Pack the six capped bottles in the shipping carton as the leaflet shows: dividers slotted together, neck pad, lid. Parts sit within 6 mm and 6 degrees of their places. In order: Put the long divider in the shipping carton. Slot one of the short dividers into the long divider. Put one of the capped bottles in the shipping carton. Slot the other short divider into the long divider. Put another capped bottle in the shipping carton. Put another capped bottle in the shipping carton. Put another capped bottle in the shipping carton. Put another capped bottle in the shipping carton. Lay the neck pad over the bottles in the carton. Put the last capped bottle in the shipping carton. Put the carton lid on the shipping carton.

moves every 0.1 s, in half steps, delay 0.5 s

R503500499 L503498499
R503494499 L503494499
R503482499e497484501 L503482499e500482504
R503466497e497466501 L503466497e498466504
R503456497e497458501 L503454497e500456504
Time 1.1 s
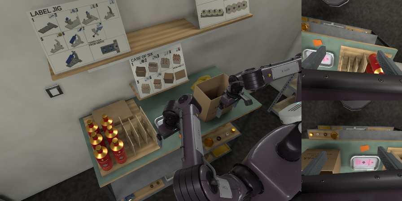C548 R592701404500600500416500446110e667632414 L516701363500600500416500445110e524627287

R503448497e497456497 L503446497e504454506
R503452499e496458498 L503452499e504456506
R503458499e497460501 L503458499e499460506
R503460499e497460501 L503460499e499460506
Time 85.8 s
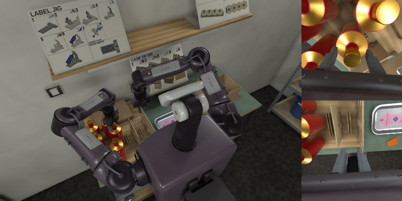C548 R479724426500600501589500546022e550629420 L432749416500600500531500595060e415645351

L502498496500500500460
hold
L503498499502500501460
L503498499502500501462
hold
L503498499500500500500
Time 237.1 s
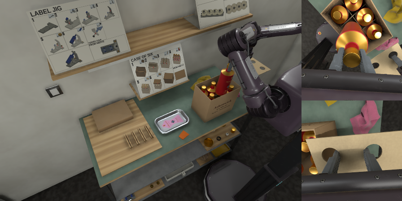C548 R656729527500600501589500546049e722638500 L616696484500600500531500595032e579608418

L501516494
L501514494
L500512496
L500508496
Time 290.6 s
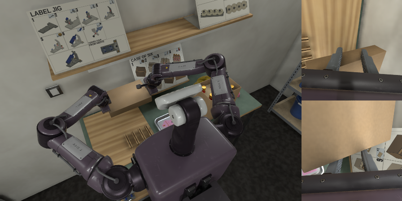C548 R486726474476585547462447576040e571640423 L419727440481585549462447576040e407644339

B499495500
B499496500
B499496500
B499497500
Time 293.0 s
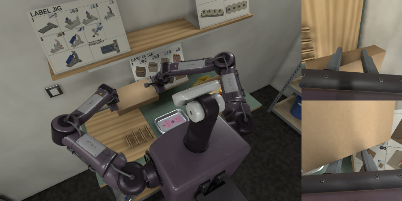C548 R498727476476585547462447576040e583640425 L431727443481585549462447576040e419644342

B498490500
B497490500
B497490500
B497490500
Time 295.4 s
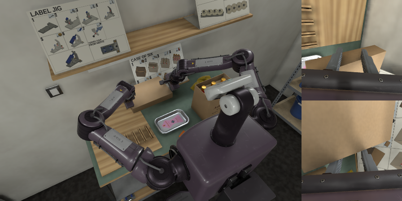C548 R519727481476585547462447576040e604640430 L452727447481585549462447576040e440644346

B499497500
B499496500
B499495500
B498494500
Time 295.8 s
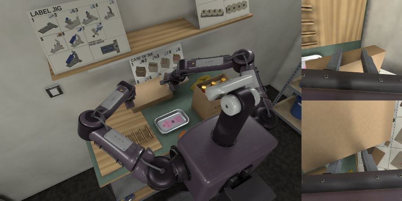C548 R519726481476585547462447576040e604640430 L453727447481585549462447576040e441644346

B498494500
B498493500
B498492500
B498492500
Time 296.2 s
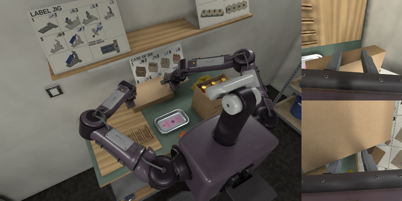C548 R521727481476585547462447576040e606640430 L454727448481585549462447576040e442644346

B498491500
B497491500
B497490500
B498490500
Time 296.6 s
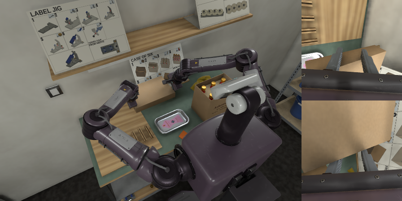C548 R524726482476585547462447576040e609640431 L457727448481585549462447576040e445644347

B498490500
B497490500
B497490500
B497490500
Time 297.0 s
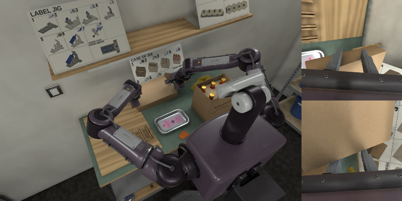C548 R528727483476585547462447576040e613640432 L461727449481585549462447576040e449644348

B497490500
B497490500
B498491500
B498491500
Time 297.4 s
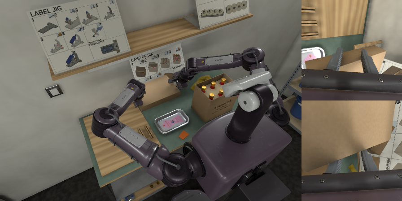C548 R532727484476585547462447576040e617640433 L465727450481585549462447576040e453644349

B498491500
B498492500
B498493500
B498493500
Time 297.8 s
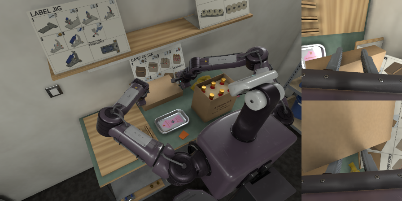C548 R537726484476585547462447576040e622640434 L470727451481585549462447576040e458644350

B498493500
B498494500
B499496500
B499497500
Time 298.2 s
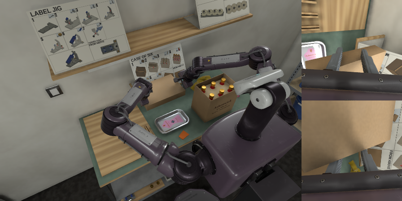C548 R541727486476585547462447576040e625640434 L474727452481585549462447576040e462644351

B499497500
B499497500
hold
hold
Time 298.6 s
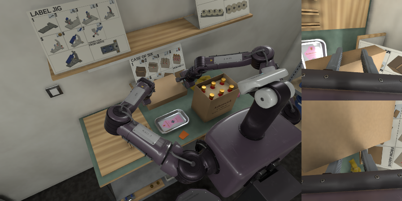C548 R544727486476585547462447576040e629640435 L477727452481585549462447576040e465644351

hold
B500499500
B499497500
B499496500
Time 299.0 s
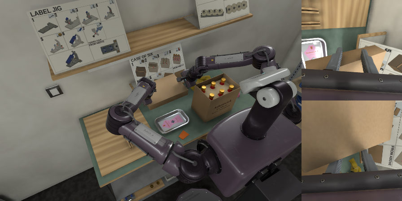C548 R545727486476585547462447576040e630640435 L478727453481585549462447576040e466644351

B499496500
B499495500
B498494500
B498493500
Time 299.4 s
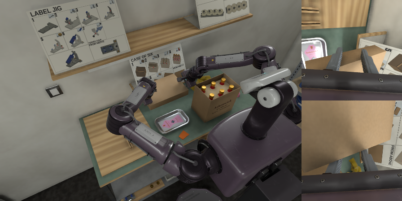C548 R545727486476585547462447576040e631640435 L478727453481585549462447576040e467644351

B498492500
B498492500
B498492500
B498491500
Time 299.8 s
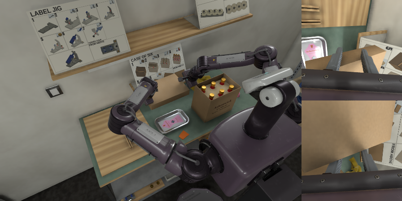C548 R548726487476585547462447576040e633640436 L481727453481585549462447576040e469644352

B497490500
B497490500
B497490500
B498490500
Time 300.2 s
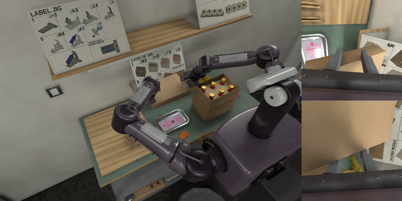C548 R551727487476585547462447576040e636640436 L484727454481585549462447576040e472644352

B498490500
B497490500
B497490500
B497491500
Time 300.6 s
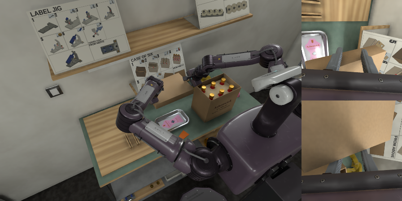C548 R555727488476585547462447576040e640640437 L488727455481585549462447576040e476644353

B498491500
B498491500
B498491500
B497492500
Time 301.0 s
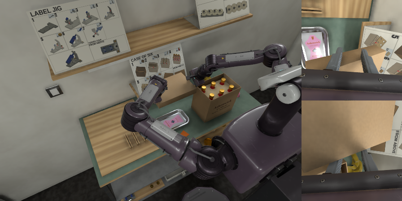C548 R559727489476585547462447576040e644640438 L492727456481585549462447576040e481644354

B498493500
B498494500
B498494500
B499495500
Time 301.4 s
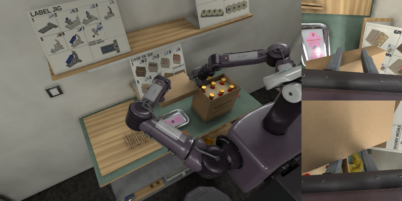C548 R564726490475585547462447576040e649640440 L497727457481585549462447576040e486644356

B499496500
B499497500
B499498500
B500498500
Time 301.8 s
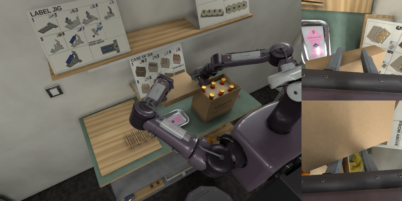C548 R568727491475585547462447576040e653640440 L501727457481585549462447576040e489644356

hold
hold
B500499500
B499498500
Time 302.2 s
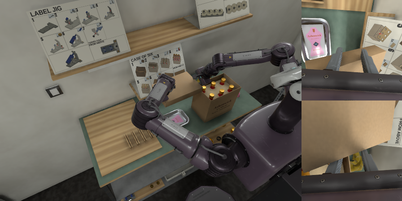C548 R569727491475585547462447576040e654640440 L502727458481585549462447576040e490644356

B499497500
B499496500
B499495500
B498494500
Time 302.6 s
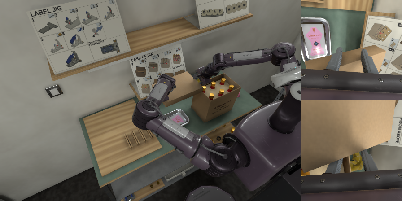C548 R570727491475585547462447576040e654640441 L503727458481585549462447576040e490644357

B498494500
B498493500
B498493500
B498492500
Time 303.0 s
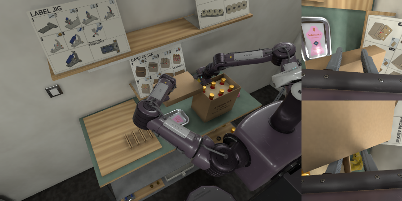C548 R571726492476585547462447576040e656640441 L504727458481585549462447576040e492644357

B498491500
B498491500
B497491500
B497490500
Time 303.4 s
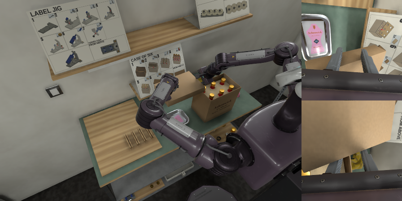C548 R574727492476585547462447576040e658640441 L507727459481585549462447576040e495644357

B497490500
B497490500
B497490500
B498490500
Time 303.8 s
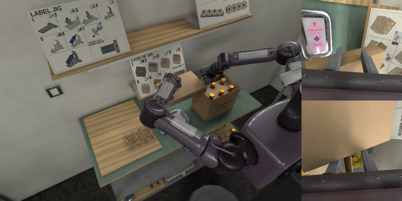C548 R577727493476585547462447576040e662640442 L510727459481585549462447576040e498644358

B498490500
B497490500
B497490500
B498491500
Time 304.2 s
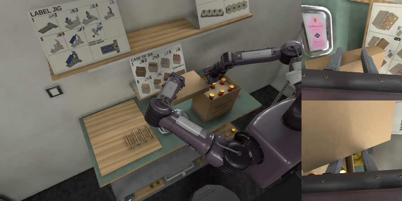C548 R582727494476585547462447576040e667640443 L515727460481585549462447576040e503644359

B498491501
B497491500
B497492500
B498493500
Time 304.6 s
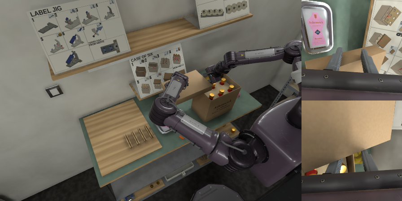C548 R587727495476585547462447576040e672640444 L520727462481585549462448576040e509644360

B499493500
B499494500
B498495500
B498496500
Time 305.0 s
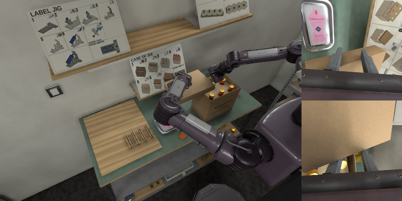C548 R590727496475585547462447576040e675640445 L524727462481585549462447576040e512644361

B499496500
B500497500
hold
B500499500
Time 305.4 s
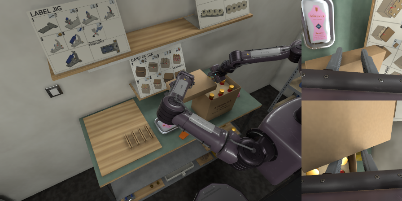C548 R594726496475585547462447576040e678640446 L527727463481585549462447576040e515644362

hold
B499499500
B499498500
L526494505504504495500 B499497500
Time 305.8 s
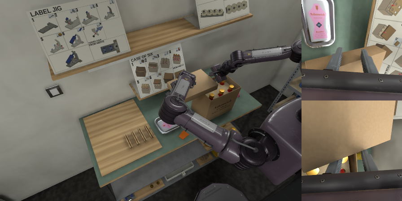C548 R595726497475585547462447576040e680640446 L528727463481585549462447576040e516644362

L525494506 B499496500
B499496500
B499495500
B498494500
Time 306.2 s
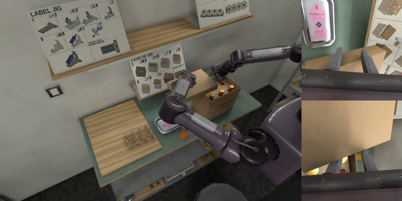C548 R596727497476585547462447576040e681640446 L529727463481585549462448576040e517644362

B498492500
B498492500
B498492500
B497491500
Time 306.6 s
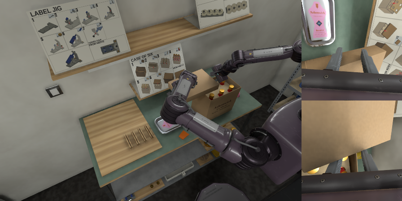C548 R597726497475585547462447576040e682640446 L530727463481585549461447576040e518644362

B497490500
B498490500
B498491500
B497490500
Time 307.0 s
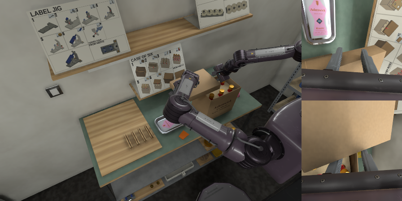C548 R601726498475585547462447576040e686640447 L534727464481585549461447576040e522644363

B497490500
B497490500
B497490500
B498490500
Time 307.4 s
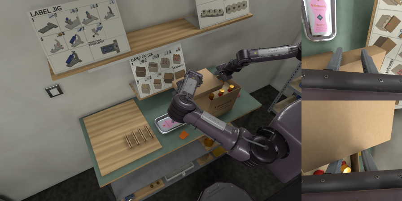C548 R605726499475585547462447576040e690640448 L538727465481585549461447576040e526644364

B498491500
B498492500
B498492500
B498492500
